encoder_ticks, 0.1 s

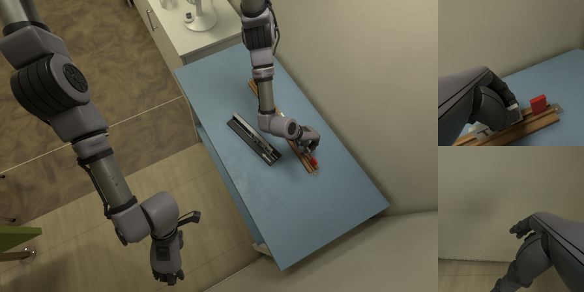R joints 55 -22 4 136 30 -134, 618 76 210, 0 0 -100, 100 0 0, 96, tips 15 -12 123, 26 105 124, 5 106 125, -16 106 122, -40 102 103. L joints -12 17 56 -36 -55 149, 242 562 70, 27 21 -94, 44 -89 -8, 2, tips 15 -38 124, 21 -55 125, 5 -55 125, -11 -40 63, -27 -38 58. Torso joints 803. Base. Camera 571 204 939, -38 -1 -93, 1 100 -1
2672,1803,2093,3600,2394,526,96,15,-12,123,26,105,124,5,106,125,-16,106,122,-40,102,103,1909,2241,2684,1643,1425,3743,2,15,-38,124,21,-55,125,5,-55,125,-11,-40,63,-27,-38,58,803,0,0,2048

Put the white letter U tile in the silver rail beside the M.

2672,1803,2093,3600,2394,527,96,15,-12,123,26,105,124,5,106,125,-16,106,122,-40,102,103,1897,2244,2718,1657,1405,3728,0,19,-68,109,20,-39,118,5,-41,117,-11,-40,61,-27,-38,56,803,0,0,2048
